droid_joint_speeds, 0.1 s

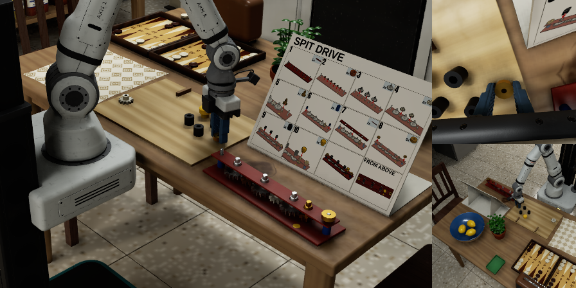R joints 31 17 136 -1 27 -15, 365 -182 26, -1 0 -100, -27 -96 0, 29. Torso joints 380. Base. Camera -783 -1266 920, 63 60 -50, 70 -71 3

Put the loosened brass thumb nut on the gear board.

[0.00, 0.00, 0.00, 0.00, 0.00, 0.00, 0.83, 0.000, 0.000, 0.000, 0.00]
